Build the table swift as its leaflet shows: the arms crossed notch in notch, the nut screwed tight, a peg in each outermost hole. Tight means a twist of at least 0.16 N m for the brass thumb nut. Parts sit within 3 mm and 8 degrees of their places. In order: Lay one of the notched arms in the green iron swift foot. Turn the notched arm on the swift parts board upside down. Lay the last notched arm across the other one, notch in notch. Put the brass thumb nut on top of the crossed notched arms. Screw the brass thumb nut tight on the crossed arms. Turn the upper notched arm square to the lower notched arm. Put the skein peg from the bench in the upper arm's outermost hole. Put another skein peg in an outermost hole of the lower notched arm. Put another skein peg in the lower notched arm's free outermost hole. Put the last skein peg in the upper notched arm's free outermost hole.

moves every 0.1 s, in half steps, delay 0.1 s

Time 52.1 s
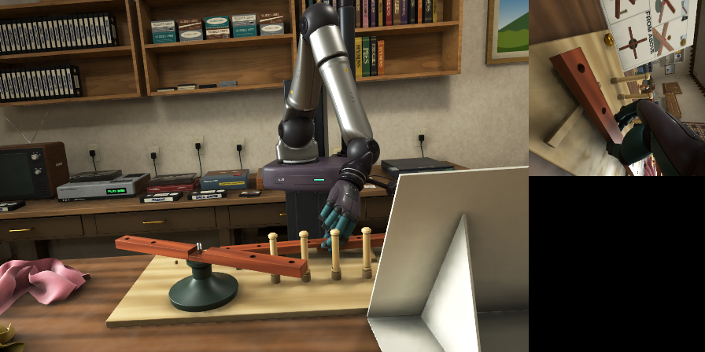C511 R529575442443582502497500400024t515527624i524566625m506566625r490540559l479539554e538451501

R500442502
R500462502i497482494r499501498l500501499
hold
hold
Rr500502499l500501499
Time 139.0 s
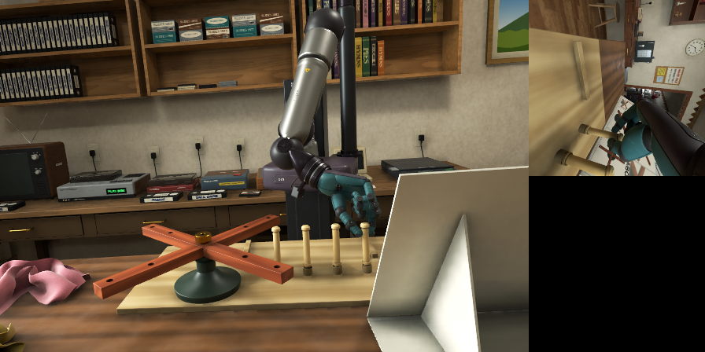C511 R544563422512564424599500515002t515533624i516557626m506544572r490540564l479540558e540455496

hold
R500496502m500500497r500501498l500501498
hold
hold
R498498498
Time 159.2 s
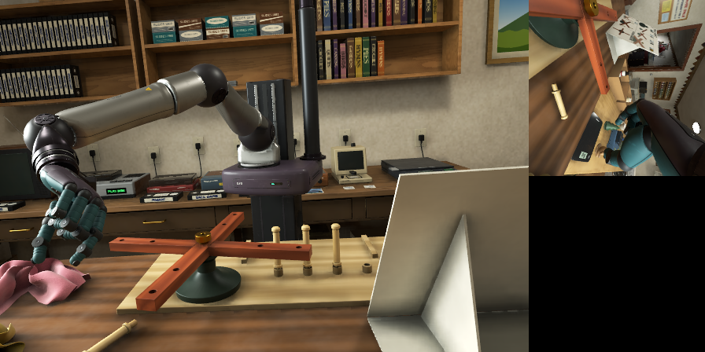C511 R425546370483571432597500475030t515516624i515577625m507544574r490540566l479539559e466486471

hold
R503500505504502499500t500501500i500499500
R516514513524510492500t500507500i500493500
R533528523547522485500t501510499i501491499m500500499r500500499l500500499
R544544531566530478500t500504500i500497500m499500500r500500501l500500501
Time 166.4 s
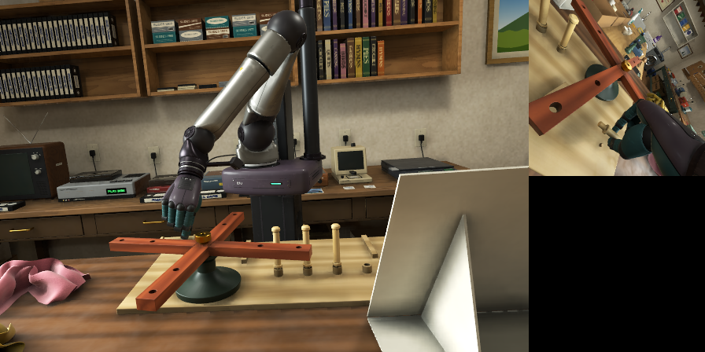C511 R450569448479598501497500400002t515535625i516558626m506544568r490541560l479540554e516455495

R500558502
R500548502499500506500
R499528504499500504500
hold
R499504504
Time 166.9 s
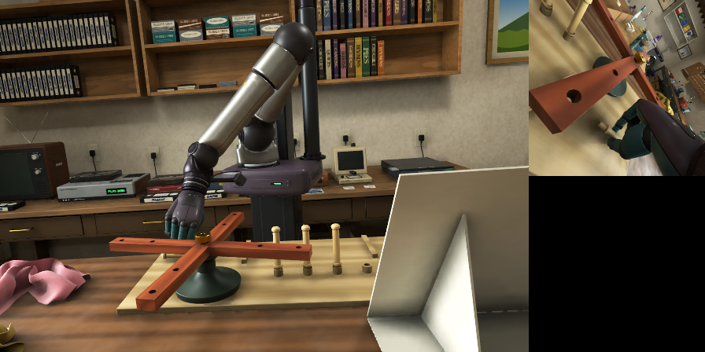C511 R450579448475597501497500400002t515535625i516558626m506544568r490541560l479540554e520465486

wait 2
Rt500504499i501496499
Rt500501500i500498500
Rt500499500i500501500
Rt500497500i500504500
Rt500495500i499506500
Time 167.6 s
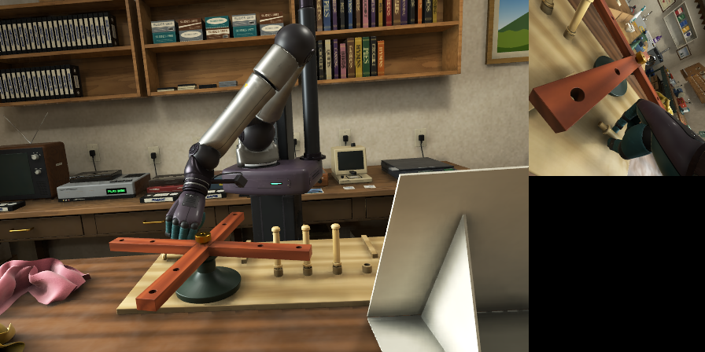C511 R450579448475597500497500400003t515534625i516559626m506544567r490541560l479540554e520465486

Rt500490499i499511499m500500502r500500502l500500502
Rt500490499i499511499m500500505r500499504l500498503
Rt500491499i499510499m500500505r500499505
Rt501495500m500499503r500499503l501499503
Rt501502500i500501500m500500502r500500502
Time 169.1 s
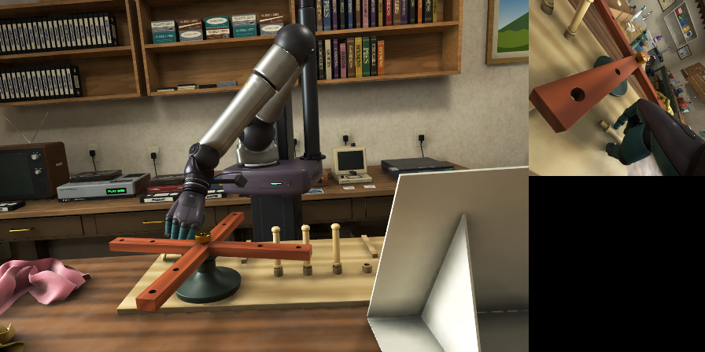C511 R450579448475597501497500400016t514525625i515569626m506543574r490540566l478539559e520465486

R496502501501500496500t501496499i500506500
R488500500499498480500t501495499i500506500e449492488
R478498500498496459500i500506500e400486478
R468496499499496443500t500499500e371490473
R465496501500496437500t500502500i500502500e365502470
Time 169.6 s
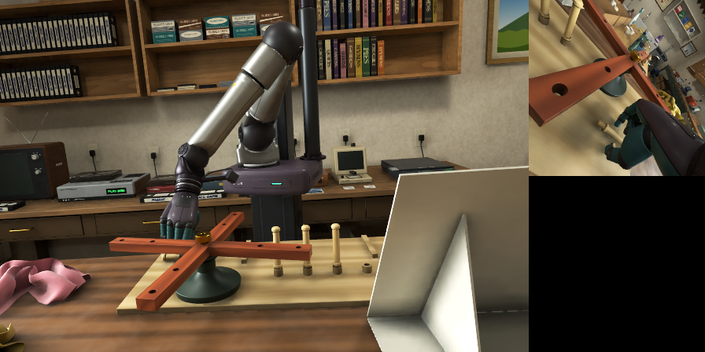C511 R448579448489599500499500400023t515521624i515574626m506543575r490540566l478539560e513464484

R465496503500496437500e369520469
R467496503500496437500i500496500
R465500503500496437500
R465502503502496438500i500496500
R467504503502496438500
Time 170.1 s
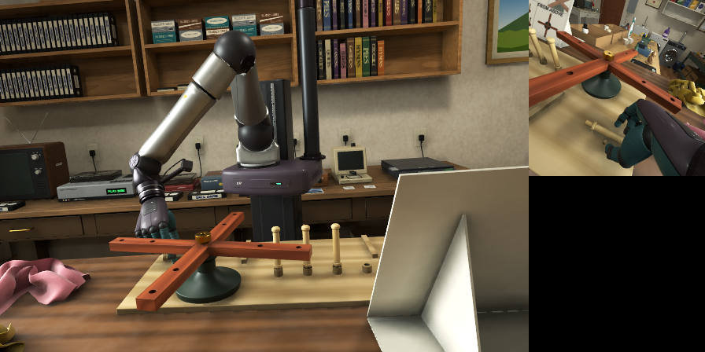C511 R443579447536593501502500400020t515523624i515572626m506543575r490540566l478539560e484468478

R469504501502496439500
R479502503501498458500
hold
hold
hold
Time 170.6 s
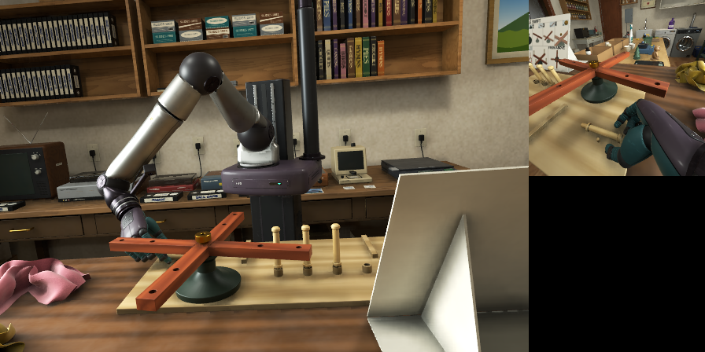C511 R439579448564577503504500400019t515523624i515571626m506543575r490540566l478539560e464479475

hold
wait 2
R501504504500506500500t500504500i500496499
R503506505500510500500
R503506505500510500500i500496500
Rt500505499i501494499m500500499
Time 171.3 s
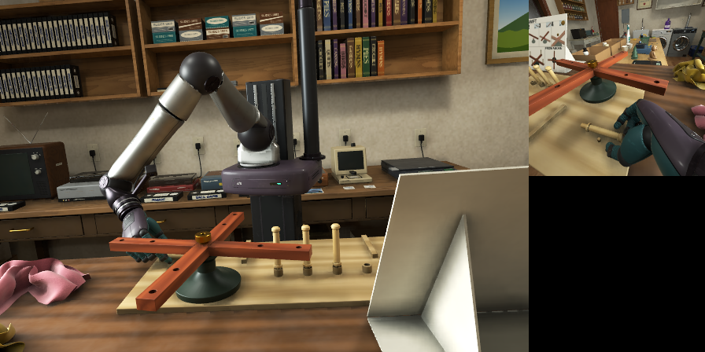C511 R440580448564577500500500400015t516526624i515568625m506543575r490540566l478539560e464479475

Rt500514496i502485496m500500497r500500498l501500498
Rt501517495i503482494r500500497
Rt500512497i501489497m500500497l501500497
Rt500501500i500499500m500500497r500500497
Rt499496502i499504502m500500497r500500497l501500498
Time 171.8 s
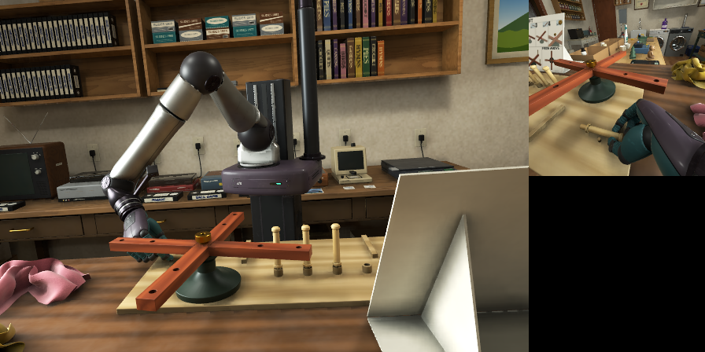C511 R440580448564577499499500400001t516534622i516558623m507543571r490540563l479539557e464479475

Rt499496501m500500497r500500497l500500498
Rt499499501i499500501m500500497r500501498
Rt499500500l500501499
Rt499501500i500498500m500501500
R500500502t499502500
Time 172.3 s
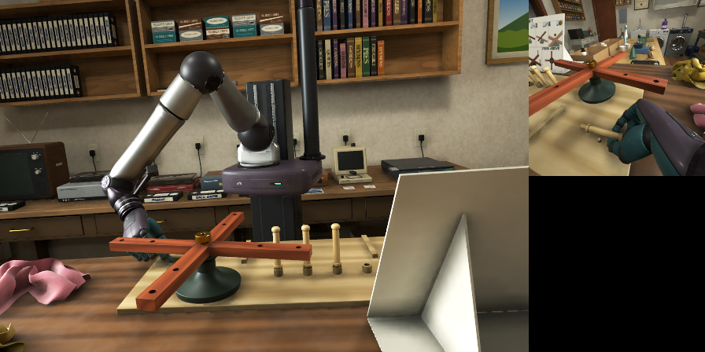C511 R440580448564577499499500400004t516533623i516560625m507543567r491541560l479540554e464479476

Ri500498499m500500501r499501501
R500494502t499503500i500497499
R502486502r499501500
R502474502t500502500i500498500
R502466502
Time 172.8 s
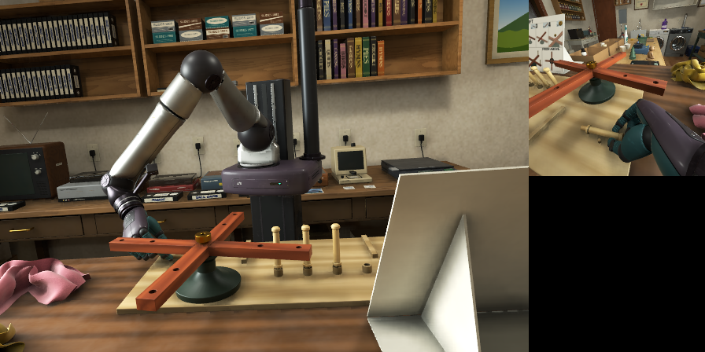C511 R440579448564577499499500400003t515534624i516559625m507544568r490542560l479540554e464478476

R500458502t501502499
R500450502t501503499i501497499
R500456502
R500472502
R500488502
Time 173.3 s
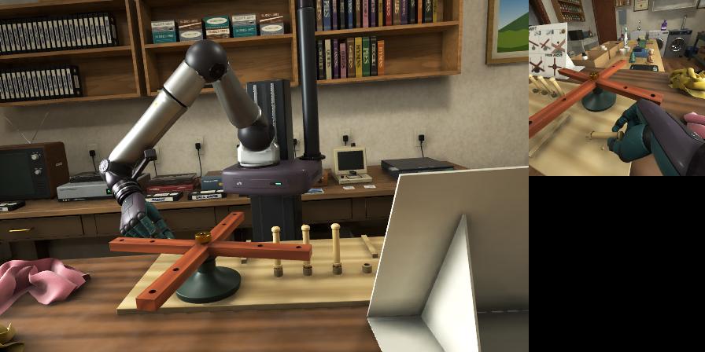C511 R440570448564577499498500400002t516534624i516559625m507544568r490542560l479540554e467472479

hold
hold
hold
R504470503499496522500
R508442501499494546500e593434529
R512420502500494565500
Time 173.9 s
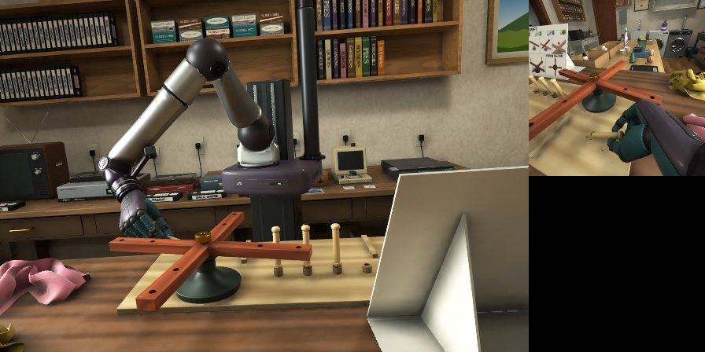C511 R439568448562579500499500400002t516534624i516559625m507544568r490542560l479540554e469470480

R514418502499494571500
R512416500499492571500
R511412496497488570500
R512406490495484568500
R513402482494478566500
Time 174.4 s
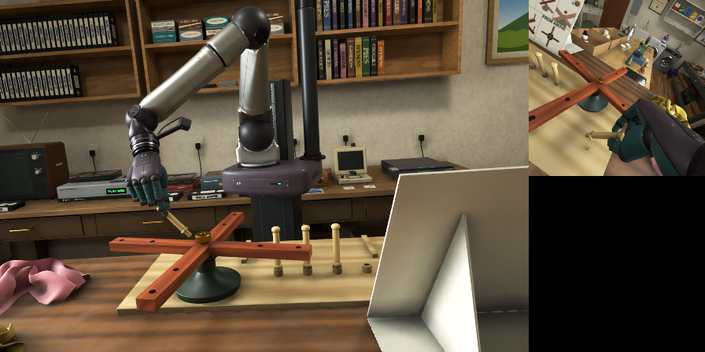C511 R440551447515599501505500400002t516534624i516559625m507544568r490542560l479540554e497450496

R514402464490472561500t501504499i500497499
R517408444489464555500
R521426418489458543500t501503500i500498500
R524448399491456529500
R524470384493456519500
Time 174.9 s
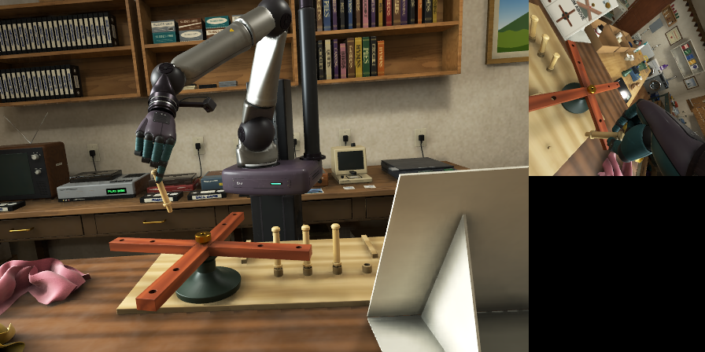C511 R442530437471595491528500404002t516534624i516559625m507544568r490542560l479540554e509442514

R525484380494456511500t500503499i500496499
R525490378495456507500
R525494378495456503500
R525498378496456501500
R525500378496458501500t500505499i500496499
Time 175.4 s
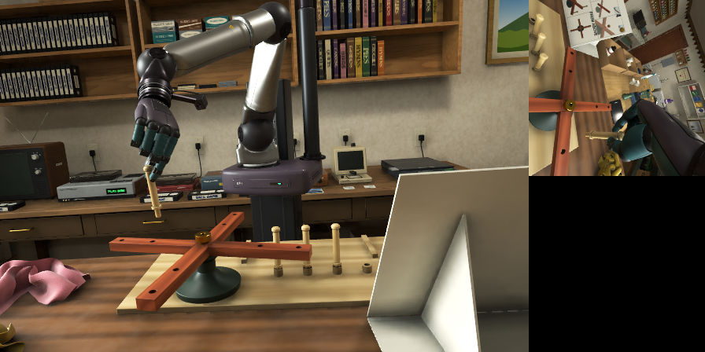C511 R448526410467592477558501419002t516534624i516559625m507544568r490542560l479540554e507450499

R523504378496458501500
R523506380496458501500
R523514382496458501500
R520524390496462501500
R515544421496472499500
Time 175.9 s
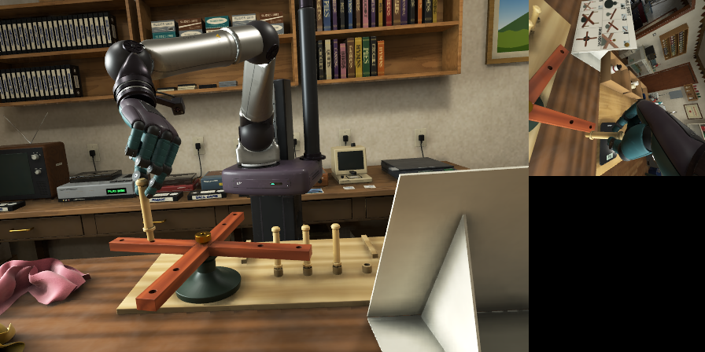C511 R454527382474591466581501442001t516535624i516559625m507544568r490542560l479540554e497465480

R507558459
R502546488
R500522500t500503499
hold
hold
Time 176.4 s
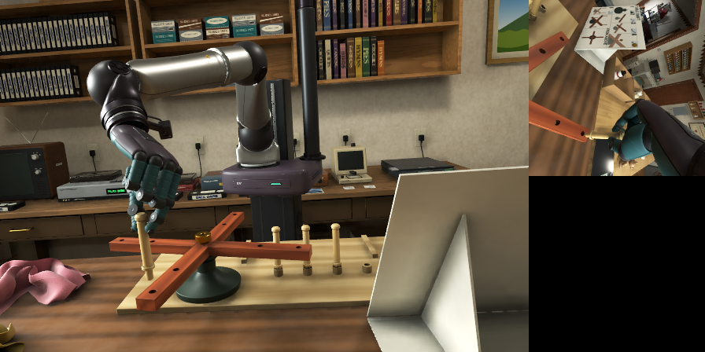C511 R456536371479590462588500452001t516535624i516559625m507544568r490542560l479540554e491475472

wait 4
R497500504
hold
hold
R502506500
R505512497
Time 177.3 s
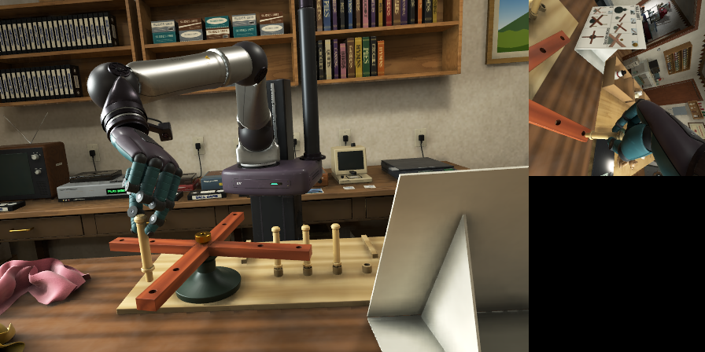C511 R456537371479590462588500452002t516535624i516559625m507544568r490542560l479540554e491475472

R505516497
R502512500
R500510502
R499508504
R499508504
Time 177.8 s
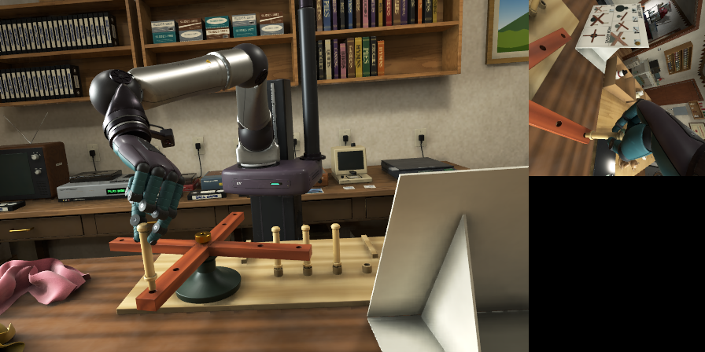C511 R457540370479590462588500452002t516535624i516559625m507544568r490542560l479540554e491477472

hold
R498504502
R498502502
hold
R499500504
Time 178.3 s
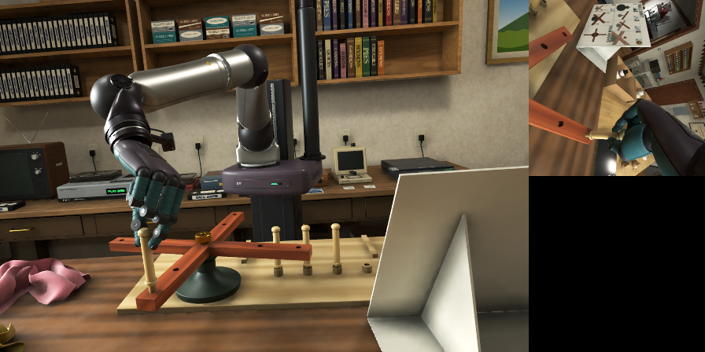C511 R457541370479590462588500452002t516535624i516559625m507544568r490542560l479540554e491477471

hold
hold
hold
R497502504
R497506504
R498512502
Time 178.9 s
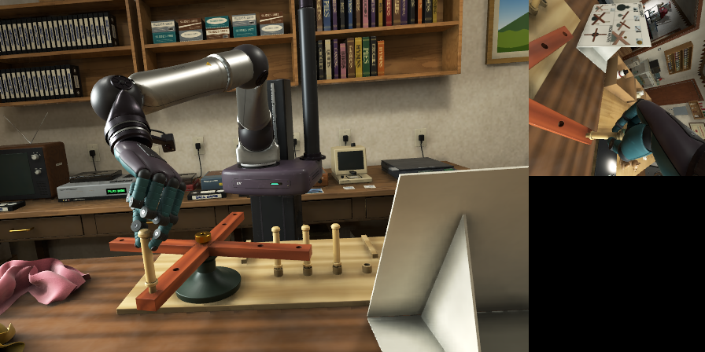C511 R457542370479590462588500452002t516535624i516559625m507544568r490542560l479540554e491477471

R500514502
R500514502
R499512504
hold
hold
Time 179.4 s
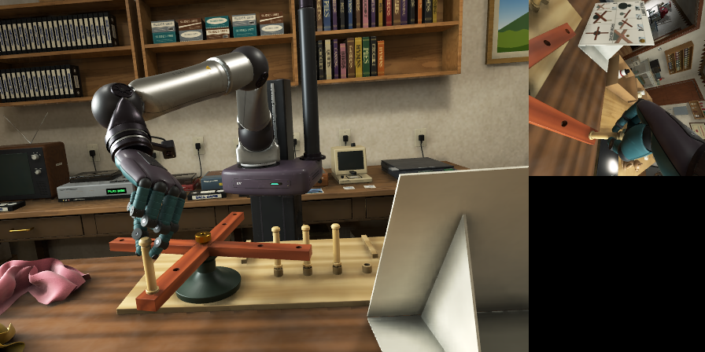C511 R457545370479590462588500452002t516535624i516559625m507544568r490542560l479540554e491478471

hold
Rt500503499i500497499
Rt500501500i500499500
Rt500499500i500501500
Rt500497500i500503500
Rt500495500i499505500
Rt500489500i499511500m500500502r500500502l500500502
Rt499492500m500499503r500498503l500498503
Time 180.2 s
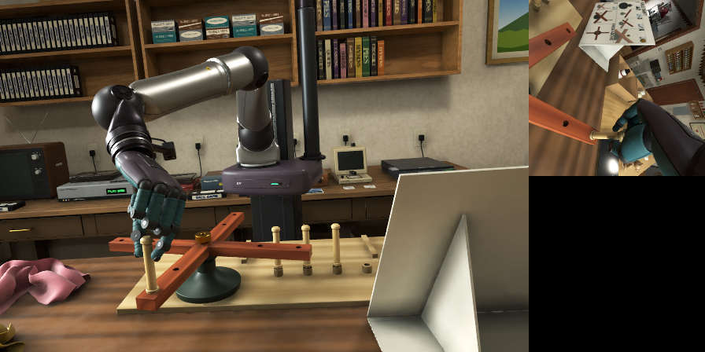C511 R457545370479590462588500452008t516531624i515563626m507544568r490542560l479541554e491478471

Ri500506500m500499504r500498503
Rr500499503l501499503
Rt500499500m499500502
R499498504m499501502r500500502
Rl500500501
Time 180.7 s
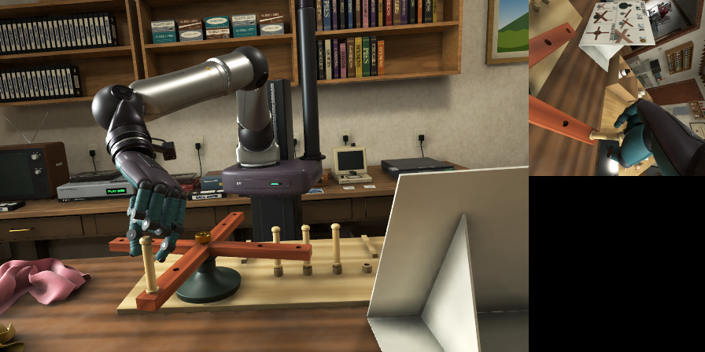C511 R457545370479590462588500452018t515524624i515571626m506543572r490540565l479539559e491478471

R503498509m500501502r500500501
R514488527500498500500
R531478547500496500500
R556466570498490502500
R578464583496482501500
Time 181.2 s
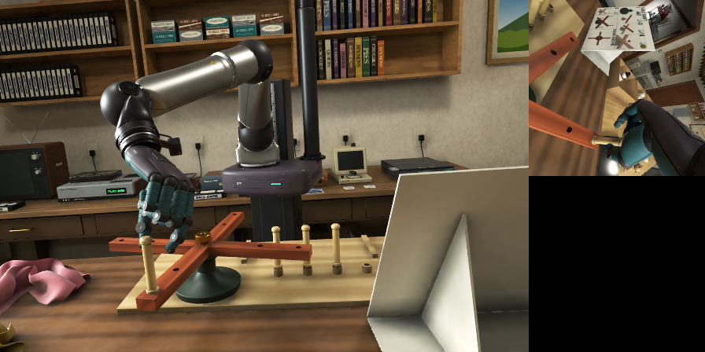C511 R460543375480590461588500453019t515523624i515571626m506544574r490540566l479539560e494474473

R597468590496476501500
R609478594496472501500
R613486595493470503500
R614492595493468503500e549442577
R614496595494468501500
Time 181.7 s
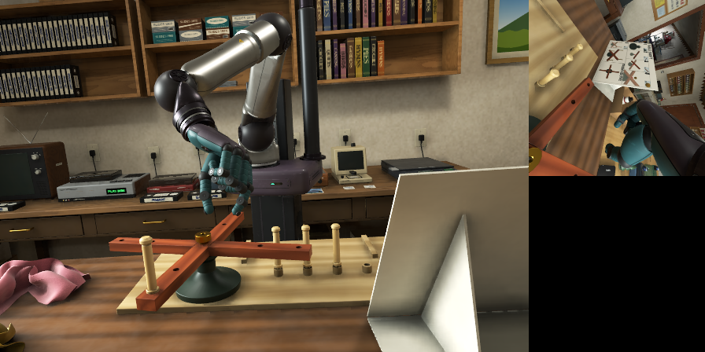C511 R483538394486587454596500471019t515523624i515571626m506544574r490540566l479539560e506458489

R614500595496470501500
R614508595496470501500
R613518595494470501500
R609534592494470499500
R604552587494472499500
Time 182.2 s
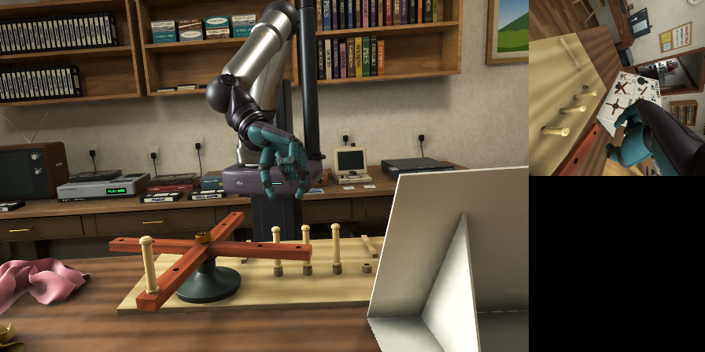C511 R509540414496585447600501494019t515523624i515571626m506544574r490540566l479539560e513447506

R589572575496474499500
R576586559496478499500
R557586533498484500500e532530465
R543574509498490500500
R527554486
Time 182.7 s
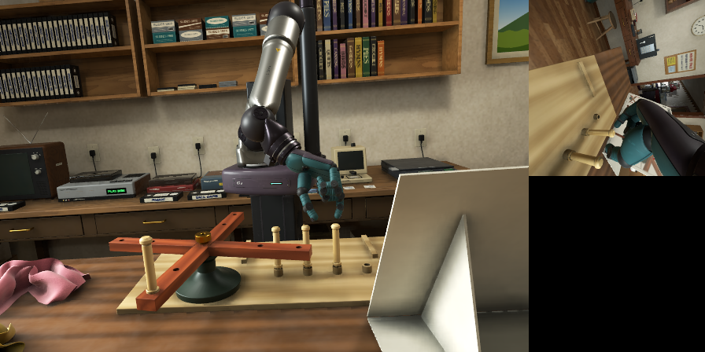C511 R527556427505583445599501511019t515523624i515571626m506544574r490540566l479539560e517447508

R514534474
R503516478500498498500
hold
hold
hold
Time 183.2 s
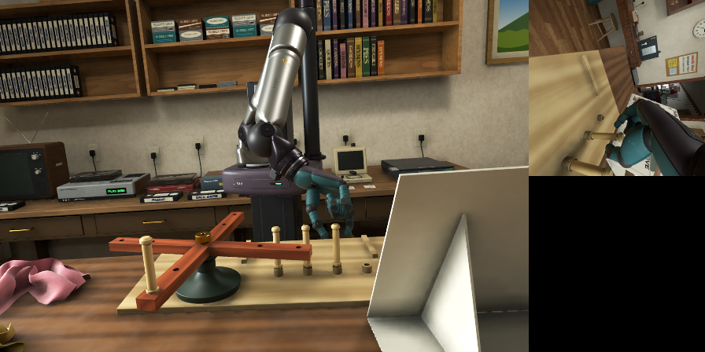C511 R530562423507583445599500513019t515523624i515571626m506544574r490540566l479539560e520453500

R498498502t500504500i500494500
R496500499
Rt500504500i500494500
Rt500504500i500494500
R498496502i500494500
Rt500504500i501494500
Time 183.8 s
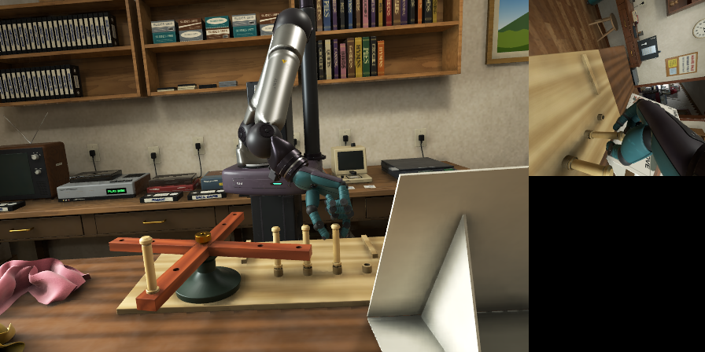C511 R530563422507583445599500513011t515528624i515564626m506544574r490540566l479539560e520453500

Rt500504500i501493500
Rt500504500i501494500
R500498498t500504500i501493499
R501498494t500502499i500495498m500500499
R499498492t500504499i500495498m500500497r500501498l500501498
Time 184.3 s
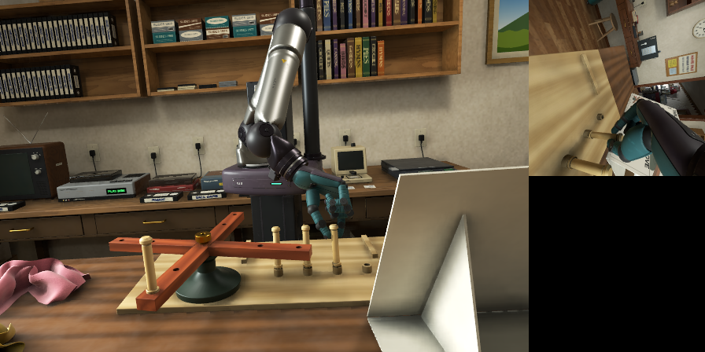C511 R530562422507583445599500513003t515532625i516556626m506544574r490540566l479539560e520453500

R499496492t500505498r500500497l501500497
R499488496i501496499m500500497r500500497l501500497
R498478500m500500497r500500497l501501498
R498466502t500501500m500500497r500501498
R498456502l500501499
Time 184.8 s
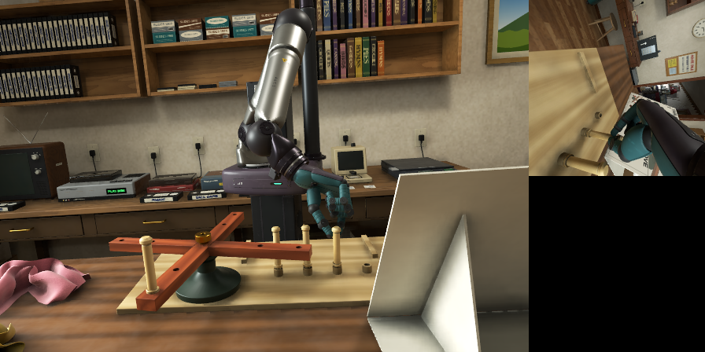C511 R530561420507583445599500513000t516536623i517551625m506544570r490540562l479539556e520453500

R500448502r500501499
R498442500
R498458502t500501500
hold
Rt499502501i499501501m500500506r500499505l500499504
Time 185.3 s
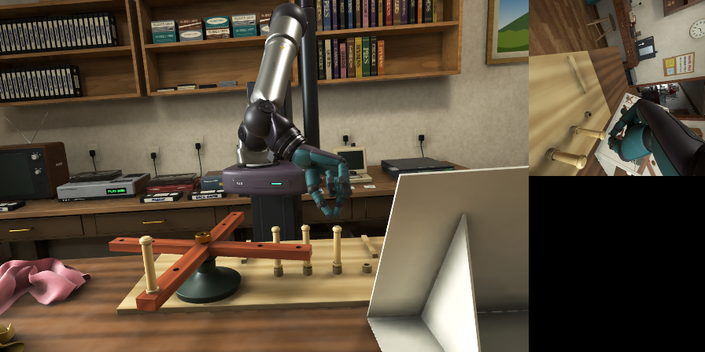C511 R529551420507583445599500513000t516536623i517550624m506544568r490541561l479540555e518448506

Rt499502501
Rt500503501
R499498504t500496500i499505500
Rt500487500i498521501
Rt500487500i499517500
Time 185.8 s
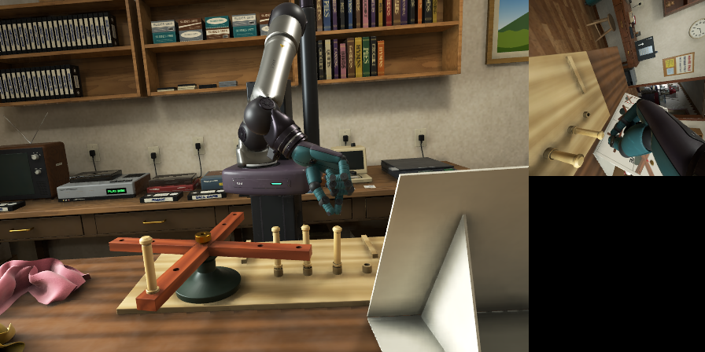C511 R530550420507583445599500513000t515537625i516552626m506544574r490540566l478539559e518448506

hold
hold
hold
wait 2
R500502502
R500518500
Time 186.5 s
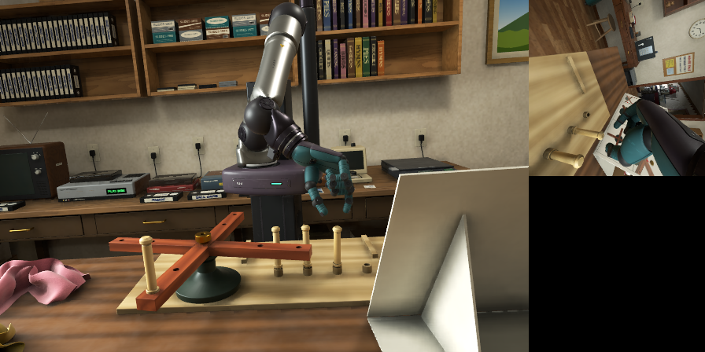C511 R530550420507583445599500513017t515525625i516569626m506544574r490540566l478539559e518448506

R499536496
R499548494
R499550496
R498544498
R500534502
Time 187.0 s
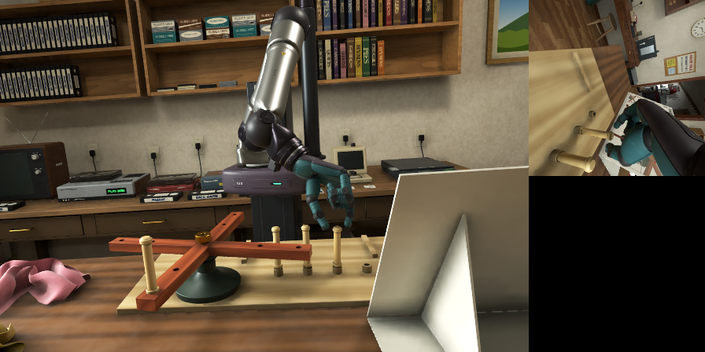C511 R530558419507583445599500513017t515525625i516569626m506544574r490540566l478539559e519452501

R500520502
hold
hold
hold
R498500502t500507500i500495500
R498500500e508504499
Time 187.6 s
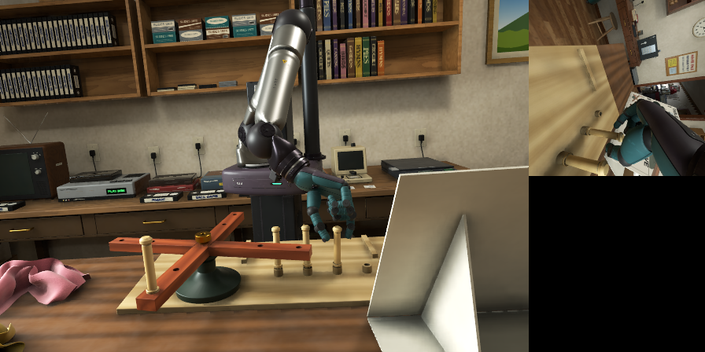C511 R530562419507583445599500513017t515525625i516569626m506544574r490540566l478539559e520454498

Rt500506500i500495500
R500498502t500505500i500495500
Rt500505500i500494500
Rt500505500i500494500
Rt500505500i501494500
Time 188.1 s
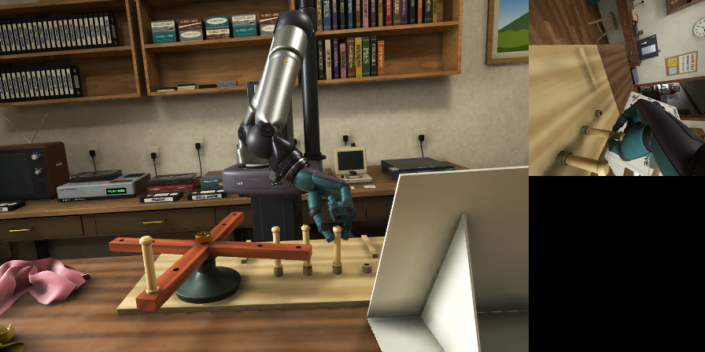C511 R530563419507583445599500513004t515534625i516561626m506544574r490540566l478539559e521455498

R500498502t500503499i500496499
Rt500505498i501495498m500500497r500500498l501500498
Rr500500497
Rt500509498i501493498m500500497l501500497
Rm500500497r500500497
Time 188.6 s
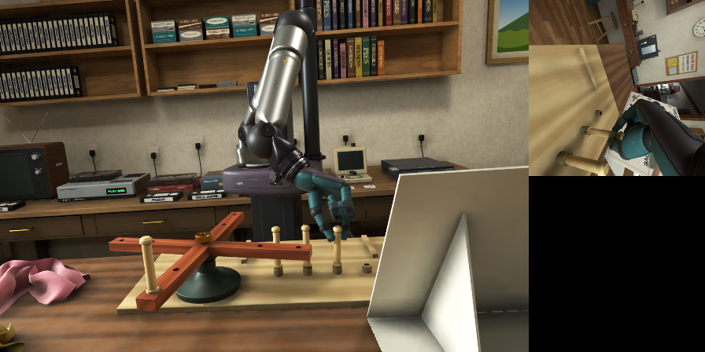C511 R530563418507583445599500513002t515535625i516559626m506544572r490540564l479539558e521455498

hold
Rt501507498i501492498m500500497r500501498l500501498
R497498506
R496498510
R496498514
R496498512
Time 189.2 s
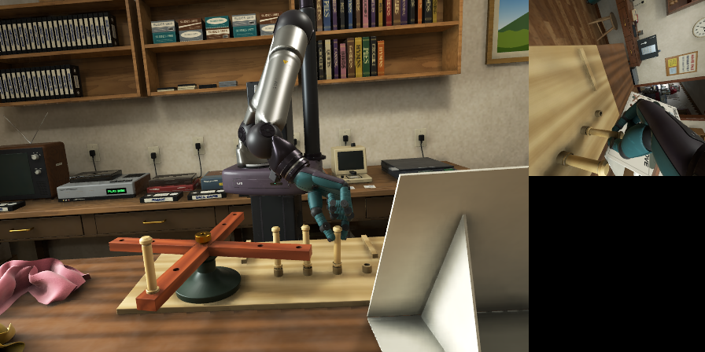C511 R530562419507583445599500513001t515535625i516559626m506544568r490541561l479540555e520455498

R496496510
R497492506
R499484504
R500474502
R500466502
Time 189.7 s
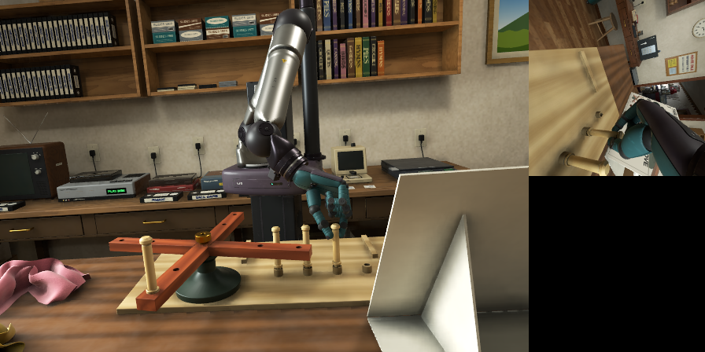C511 R529561420507583445599500513001t515535625i516559626m506544568r490541561l479540555e520453499

R498458502
R497450504
R497446504
R499460504
R500480502
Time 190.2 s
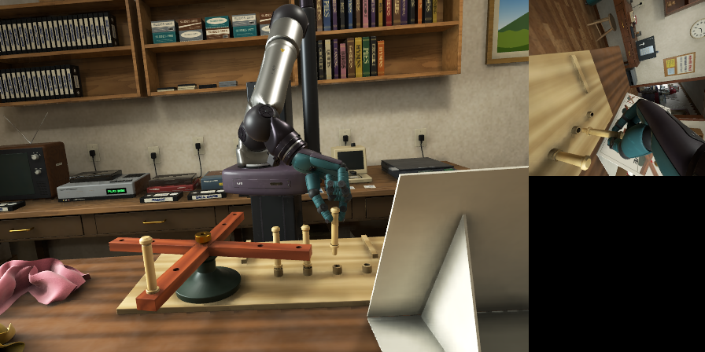C511 R529552420507583445599500513001t515535625i516559626m506544568r490541561l479540555e518449505

hold
hold
hold
R499468504
R493436503
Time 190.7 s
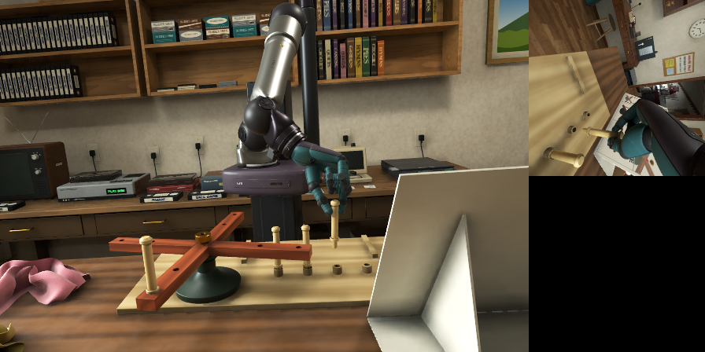C511 R529550420507583445599500513001t515535625i516559626m506544568r490541561l479540555e518448506

R469410505498506500500
R434408508500512500500
R395428510500518500500
R367456509500522500500e471484520
R352478511500526500500
